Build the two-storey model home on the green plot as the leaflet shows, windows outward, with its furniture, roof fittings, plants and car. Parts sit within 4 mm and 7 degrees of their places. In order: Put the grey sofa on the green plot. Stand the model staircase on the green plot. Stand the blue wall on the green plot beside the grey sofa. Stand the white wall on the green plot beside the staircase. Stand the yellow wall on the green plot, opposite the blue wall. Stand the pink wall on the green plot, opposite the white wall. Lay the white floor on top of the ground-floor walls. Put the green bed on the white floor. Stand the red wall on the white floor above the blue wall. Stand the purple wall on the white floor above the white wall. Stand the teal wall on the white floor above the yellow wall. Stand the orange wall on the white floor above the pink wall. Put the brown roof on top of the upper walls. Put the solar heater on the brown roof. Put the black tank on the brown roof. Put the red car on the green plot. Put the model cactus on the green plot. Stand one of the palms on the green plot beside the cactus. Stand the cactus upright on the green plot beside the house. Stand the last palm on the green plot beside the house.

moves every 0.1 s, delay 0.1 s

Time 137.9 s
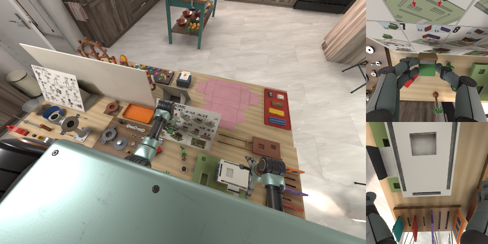C559 R588692277500600501529499596126t500398626i512601629m488601630e567626201 L479687348500600500595500470030t500524645i512477646m488477647e455627271

hold
hold
L499499499
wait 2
L499499499
B499496500
B496488500
B492478500
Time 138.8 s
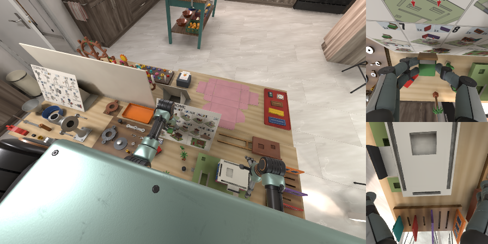C559 R588692277500600501529499596126t500398626i512601629m488601630e568626200 L479687348500600500595500470030t500524645i512477646m488477647e455627271

B489470500
B487462500
B484455500
B482449500
B480444500
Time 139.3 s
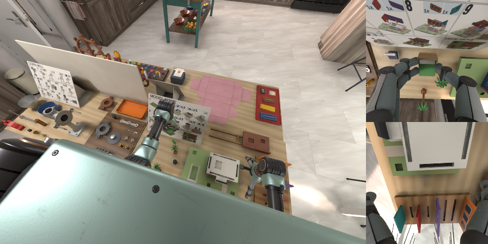C559 R588692277500600501529499596126t500398626i512601629m488601630e565626202 L479687348500600500595500470030t500524645i512477646m488477647e453627273

B479441500
B477437500
B477435500
B477435500
B477434500
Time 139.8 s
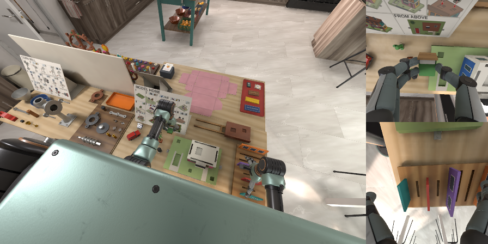C559 R588692277500600501529499596126t500398626i512601629m488601630e564626203 L478687348500600500595500470030t500524645i512477646m488477647e451627274

B478438500
B479440499
B480444499
B482450500
B484456500
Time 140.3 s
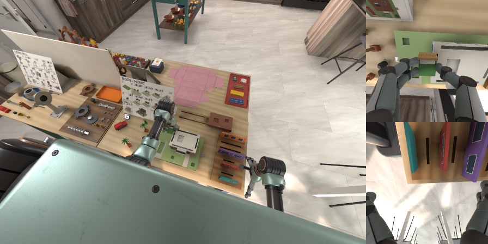C559 R587692277499600501529499596126t500398626i512601629m488601630e564626203 L478687348500600500595500470030t500524645i512477646m488477647e451627274

B487462500
B490471500
B493480500
B496488500
hold
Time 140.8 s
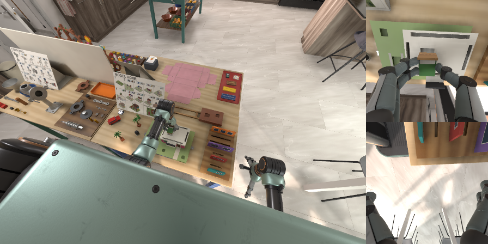C559 R587692278499600501529499596126t500398626i512601629m488601630e565626202 L478687349500600500595500470030t500524645i512477646m488477647e452627273

hold
hold
hold
hold
hold
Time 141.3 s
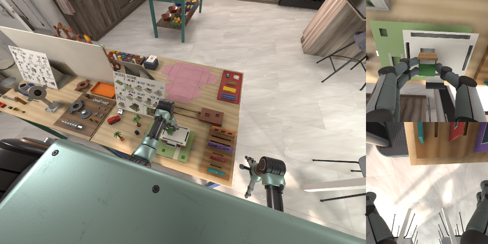C559 R588692277500600501529499596126t500398626i512601629m488601630e568626200 L479687348500600500595500470030t500524645i512477646m488477647e455627271

hold
hold
hold
L498505503
L497510506499500500500
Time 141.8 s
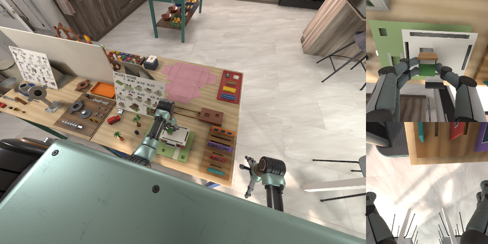C559 R588692277500600501529499596126t500398626i512601629m488601630e567626201 L479687348500600500595500470030t500524645i512477646m488477647e455627271

L498509504
L499505501
L499501499
hold
hold
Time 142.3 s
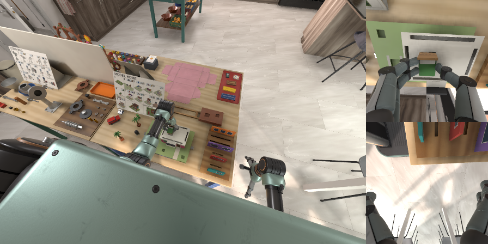C559 R588692277500600501529499596126t500398626i512601629m488601630e567626201 L478691350500600499595500470030t500524645i512477646m488477647e454626274

L499499499
hold
hold
L499500498501500501500
L500502497
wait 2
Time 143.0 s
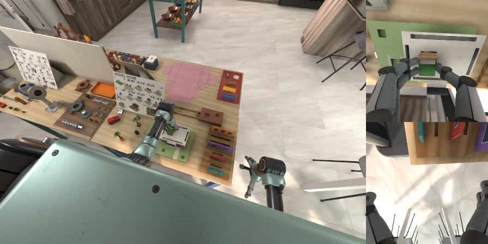C559 R588692277500600501529499596126t500398626i512601629m488601630e567626201 L478692349499600500595501470030t500524645i512477646m488477647e454626273

hold
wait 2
L500500499500501500500
L501501499
L501503500500501500500
L500504500
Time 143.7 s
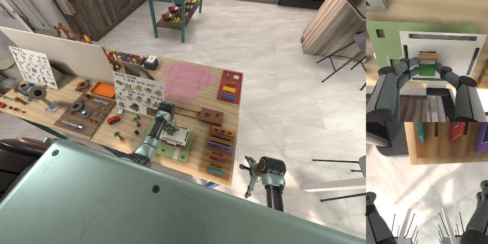C559 R588692277500600501529499596126t500398626i512601629m488601630e567626201 L478693349499600500595501469030t500524645i512477646m488477647e455626273

L499504499
L499504499
L498504499
L497504500
L498503501
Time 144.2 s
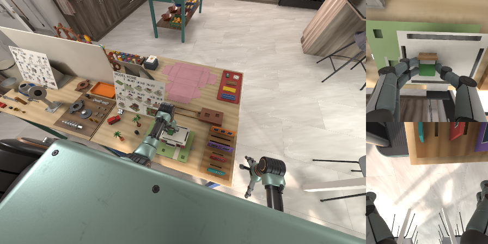C559 R588692277500600501529499596126t500398626i512601629m488601630e567626201 L478695349499600500595501468030t500525645i512477646m488478647e455626274

hold
L500500499
L500500499
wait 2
Rt500508508i500490506m500490506 Lt500490497i500508498m500509498
Rt500512510i500487508m500487508 L500500499t500500499i500501500m500501500
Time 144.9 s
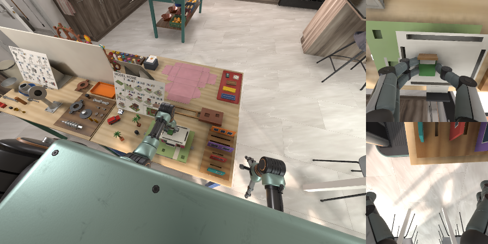C559 R588692277500600501529499596126t500398626i512601629m488601630e567626201 L478696350499600500595501468030t500525645i512477646m488478646e454626274

Rt500512510i500487508m500487508 Lt500501500i500498500m500498500
R501499499t500515511i500489508m500489508 Lt500502500i500497500m500497500
R511499498t500513509i500488508m500488508 Lt500503500i500496500m500496500
R523498496t500513508i500488507m500488507 Lt500508500i500492500m500491500
R537498495501500500500t500513505i500487506m500487506 L499498499t500508500
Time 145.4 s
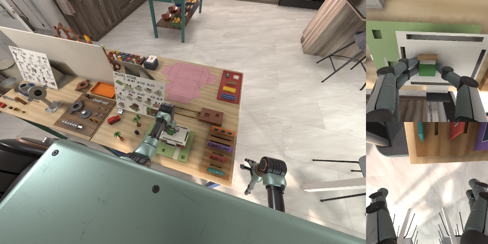C559 R590692277500600501529499596126t500416640i512585640m488585640e570626200 L478696350499600500595501468036t500528645i512474647m488475647e455626274

R549499494t500511503i500488504m500488504 L500495499t500505500
R554501494501500499500i500491502m500491502 L500487499
R554501495502500499500t500502500i500488501m500487501 L496480498500503500500
R556500495t500501500i500487500m500488500 L480478495500517500500
R558499496t500503500i500488500m500488500 L463479492499532500500
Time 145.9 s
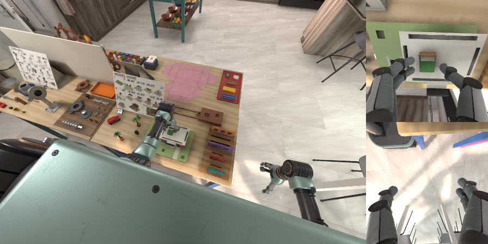C559 R615692274500600503529497596120t500430645i512568646m488567647e593618199 L477691349499600500594501467050t500534645i512467647m488467647e453626273

R559498496501500499500t500510500i500488500m500489500 L454480490499540500500
R558498495502500499500t500511500i500488500m500488500 L453481490499542500500
R558497493t500510500i500488500m500488500 L452482489499544500500
R552496492501500499500t500509500i500488500m500488500 L454483488499544499500
R546496494t500508500i500488500m500488500 L452484487499544499500
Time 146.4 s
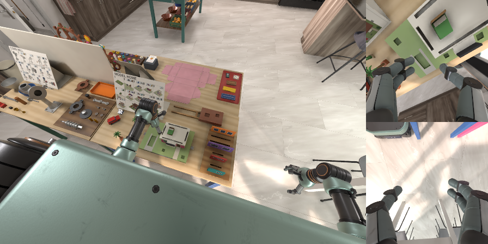C559 R648692272500600505529495595091t500441646i512549646m488549647e610608205 L455681345499600500549501413050t500534645i512467647m488467647e432627268

R537497496501500499500t500509500i500488500m500488500 L453485488499541500500
R527498498t500510500i500488500m500488500 L458486490500536500500
R517499499t500510500i500488500m500488500 L467487491500529499500
R508499500t500510500i500488500m500488500 L476490493499521499500
R502499500500500499500t500510500i500488500m500488500 L484494496499514500500
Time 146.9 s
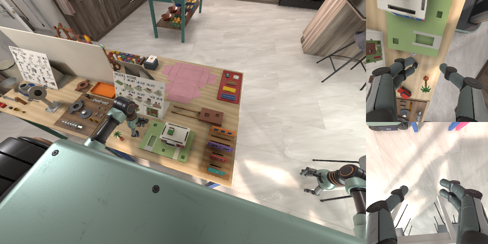C559 R667691271501600506529494595061t500454646i512532647m488532647e616605214 L433673338499600500479500402050t500534645i512467647m488467647e401616265

Rt500511500i500495500m500495500 L492497498500507500500
Rt500512500i500495500m500495500
Rt500512500i500496500m500496500
Rt500512500
Rt500503499m500497499
